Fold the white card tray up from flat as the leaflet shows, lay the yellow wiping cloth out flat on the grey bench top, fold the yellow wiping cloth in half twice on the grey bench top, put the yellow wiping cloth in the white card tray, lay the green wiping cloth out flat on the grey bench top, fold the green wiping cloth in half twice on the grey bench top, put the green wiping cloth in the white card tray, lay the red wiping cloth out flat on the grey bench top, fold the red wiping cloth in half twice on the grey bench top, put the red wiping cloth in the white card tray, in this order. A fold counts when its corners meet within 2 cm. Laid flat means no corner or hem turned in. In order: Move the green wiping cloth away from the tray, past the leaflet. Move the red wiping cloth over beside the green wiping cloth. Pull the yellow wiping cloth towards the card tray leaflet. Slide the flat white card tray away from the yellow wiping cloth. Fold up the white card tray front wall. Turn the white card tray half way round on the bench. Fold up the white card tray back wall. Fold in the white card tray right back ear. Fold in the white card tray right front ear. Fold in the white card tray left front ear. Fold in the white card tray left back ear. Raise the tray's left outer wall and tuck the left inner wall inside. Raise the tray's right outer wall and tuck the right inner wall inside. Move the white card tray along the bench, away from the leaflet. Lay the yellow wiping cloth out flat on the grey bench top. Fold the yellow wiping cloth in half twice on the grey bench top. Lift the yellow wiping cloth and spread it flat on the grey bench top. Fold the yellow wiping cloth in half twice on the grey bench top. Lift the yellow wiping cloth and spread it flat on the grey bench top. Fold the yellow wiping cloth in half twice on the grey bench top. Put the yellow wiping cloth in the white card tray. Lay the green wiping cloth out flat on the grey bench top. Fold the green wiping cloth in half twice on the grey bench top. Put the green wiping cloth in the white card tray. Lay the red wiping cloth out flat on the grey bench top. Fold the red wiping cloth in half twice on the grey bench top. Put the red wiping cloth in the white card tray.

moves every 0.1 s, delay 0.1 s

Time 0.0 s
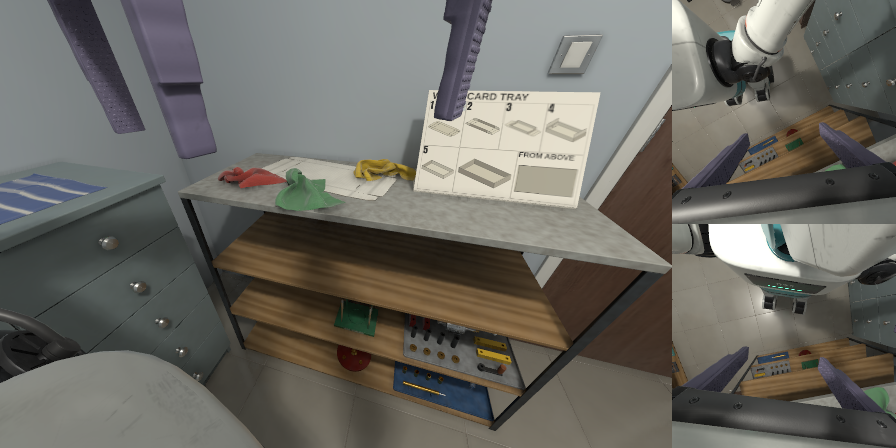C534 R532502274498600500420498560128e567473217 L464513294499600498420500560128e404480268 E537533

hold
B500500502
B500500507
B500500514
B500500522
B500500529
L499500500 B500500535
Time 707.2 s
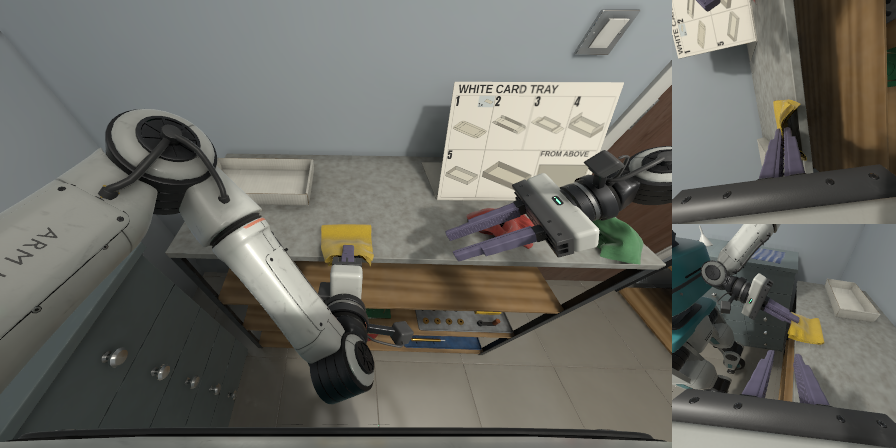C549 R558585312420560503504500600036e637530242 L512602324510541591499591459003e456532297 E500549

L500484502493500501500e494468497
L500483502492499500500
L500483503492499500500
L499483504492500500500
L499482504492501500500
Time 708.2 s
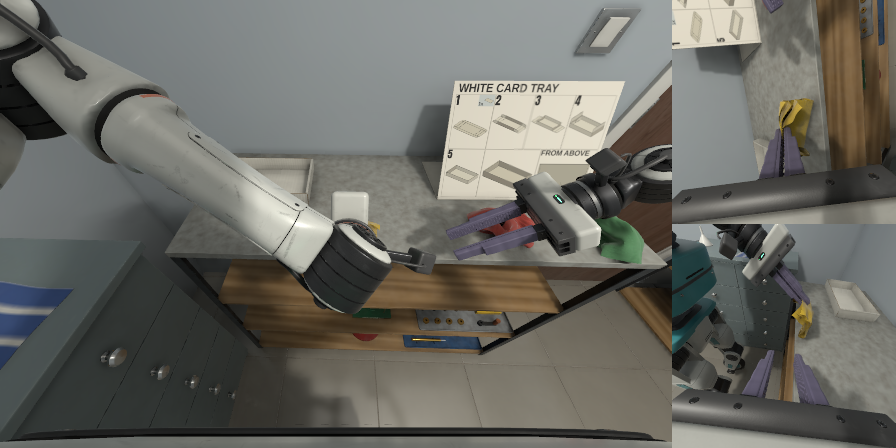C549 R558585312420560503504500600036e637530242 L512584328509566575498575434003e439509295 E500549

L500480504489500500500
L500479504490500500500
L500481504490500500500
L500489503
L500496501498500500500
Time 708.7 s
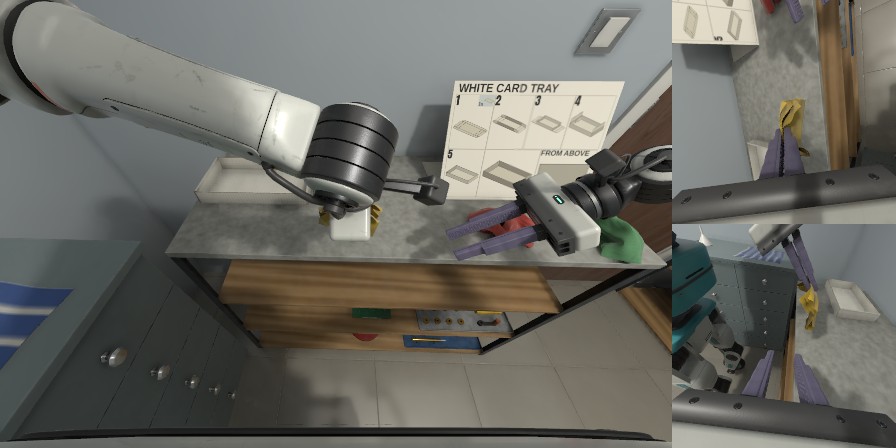C549 R558585312420560503504500600036e637530242 L512574330509579560498561421003e431504292 E500549

hold
hold
hold
hold
hold
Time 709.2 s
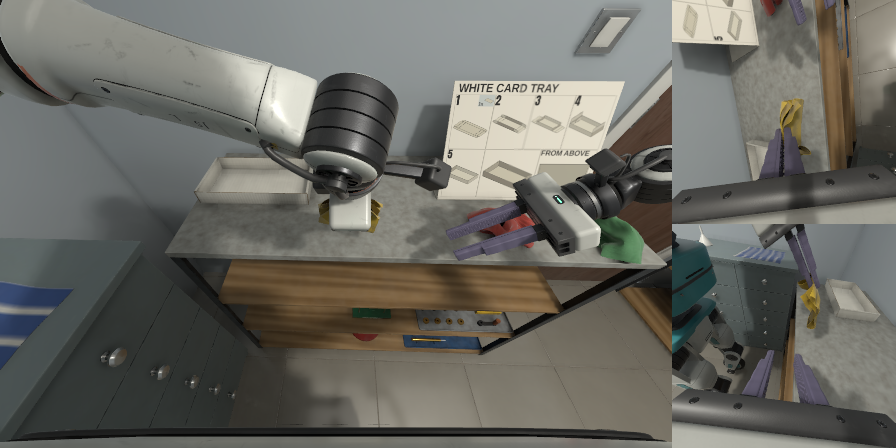C549 R558585312420560503504500600036e637530242 L512573330509580559498559420003e431504292 E500549

hold
hold
hold
hold
B502500500
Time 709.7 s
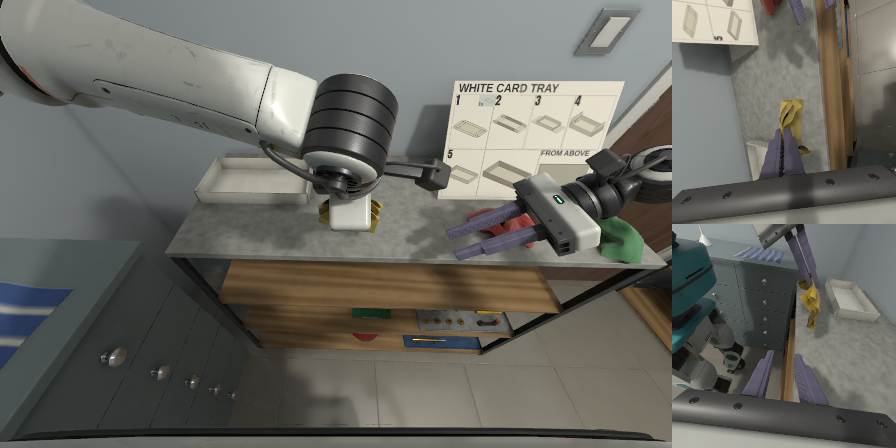C549 R558585312420560503504500600036e637530242 L512573330509580559498559420003e431504292 E500549

B510500500
L500501500 B524500500
B539500500
B550500499
L500501502 B555500499
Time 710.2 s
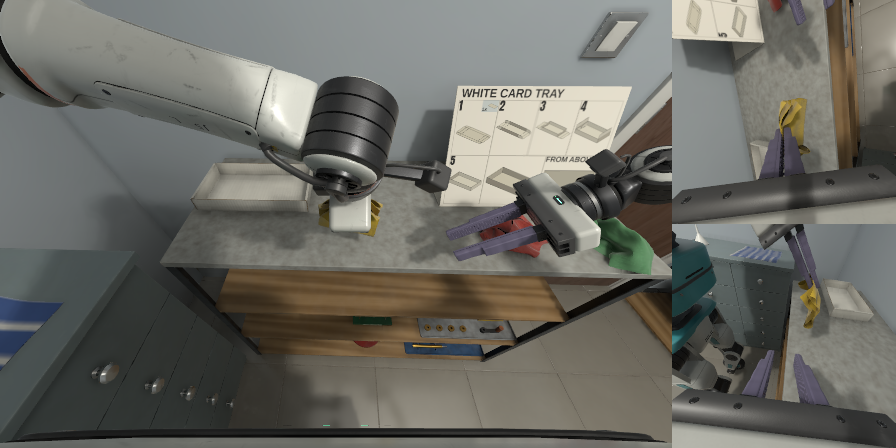C549 R558585312420560504504499600036e637530242 L512573330509580559498560420003e431504293 E500549

B554500499
B546500500
B534500500
B518500500
hold
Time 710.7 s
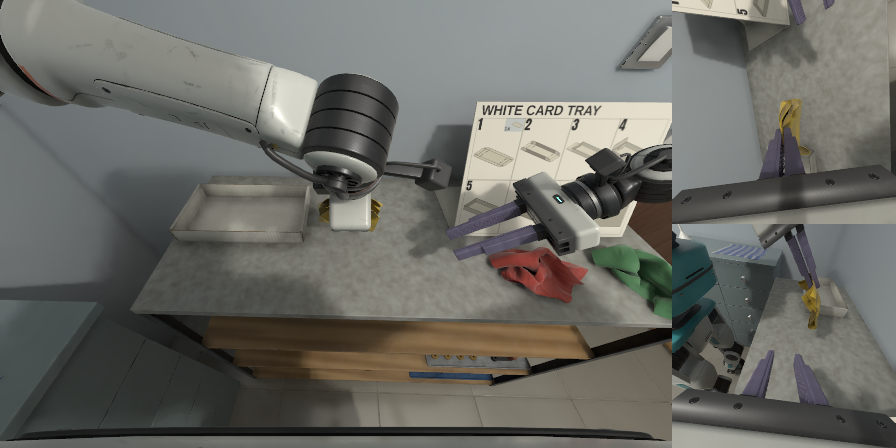C549 R558585311420560503504500600036e637529241 L512573330509581559498559419003e431504291 E500549

hold
hold
hold
hold
hold
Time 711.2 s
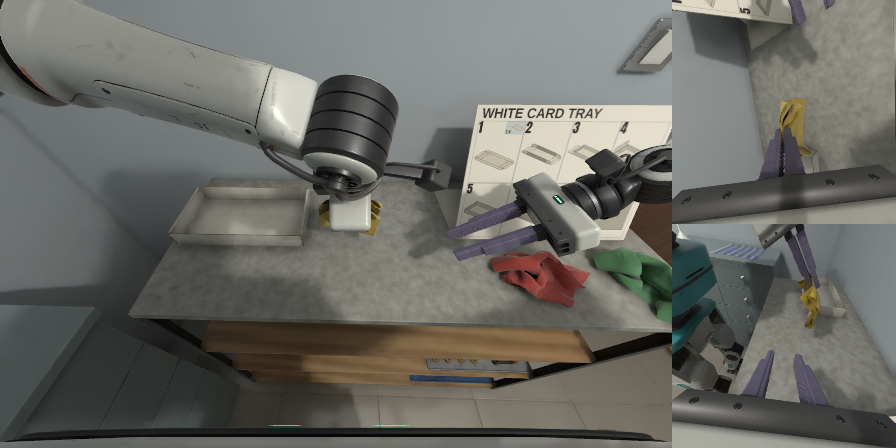C549 R558585312420560503504500600036e637530242 L512573330509580559498559420003e431504292 E500549

hold
hold
hold
hold
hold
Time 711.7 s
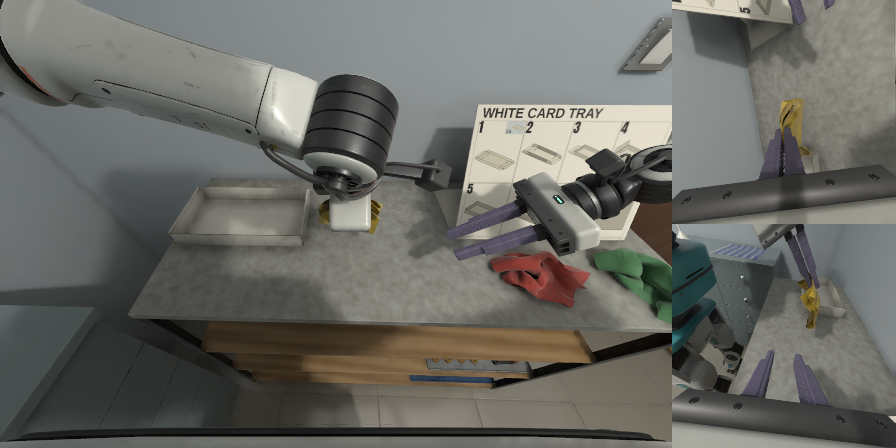C549 R558585312420560503504500600036e637529242 L512573330509580559498559420003e431504292 E500549

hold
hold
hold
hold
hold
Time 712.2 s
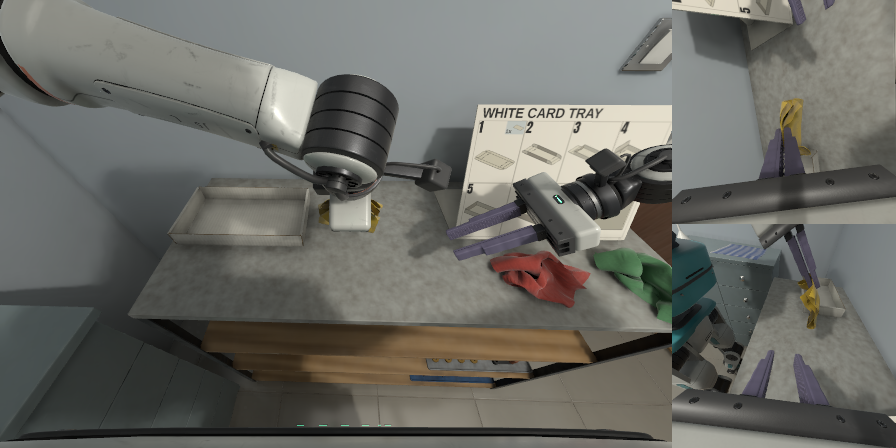C549 R558585312420560503504500600036e637530242 L512573330509580559498559420003e431504292 E500549

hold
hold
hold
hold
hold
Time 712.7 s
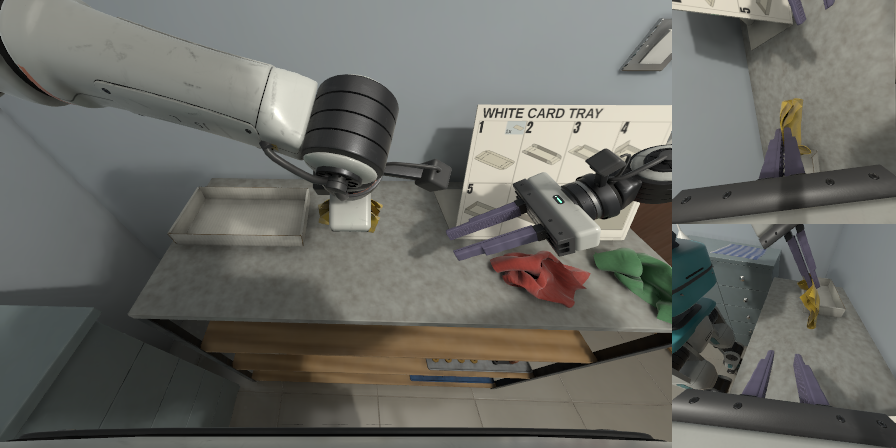C549 R558585312420560503504500600036e637530242 L512573330509580559498559420003e431504292 E500549

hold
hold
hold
L487496503497500500500
L475493507495500500500
L470492509494500500500
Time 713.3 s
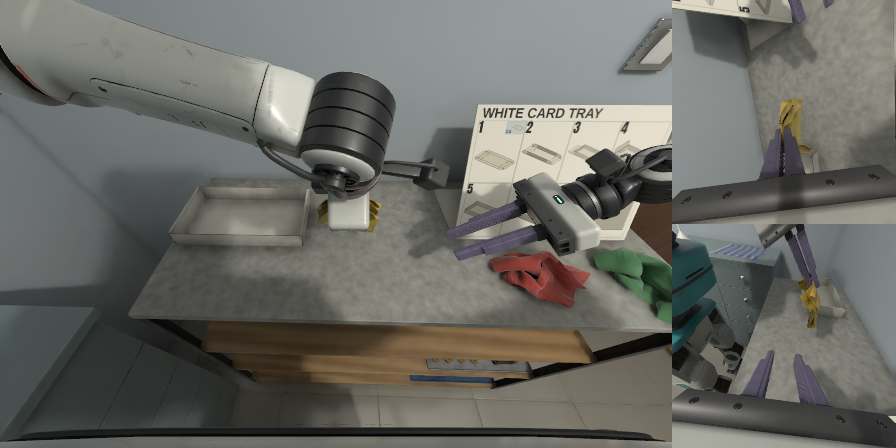C549 R558585312420560503504500600036e637530242 L509572331509581558498558419003e428504292 E500549

L470494509494500500500
L470495510494499500500
L470497511494499501500
L470499513495500501500
L470500514496500500500
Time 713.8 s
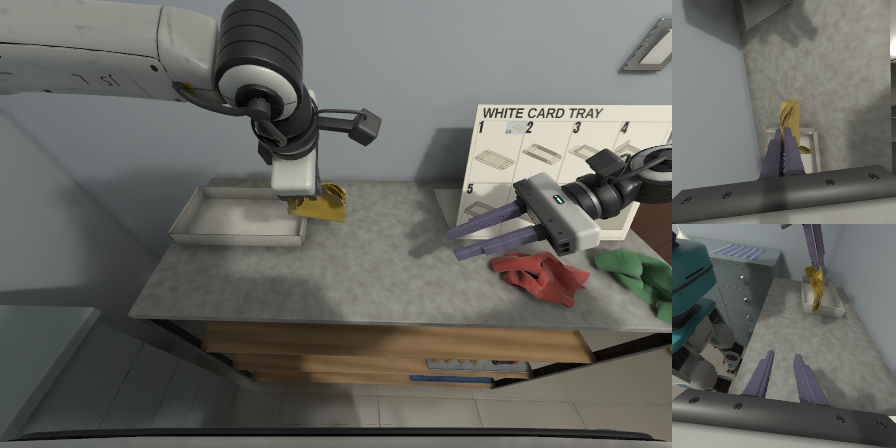C549 R558585312420560503504500600036e637530242 L493570336509587548499549413003e412506287 E500549

L469501515497500500500
L468501515497500501500
L468501516497499501500
L469501517497499500500e484503491
L470500517497500500500
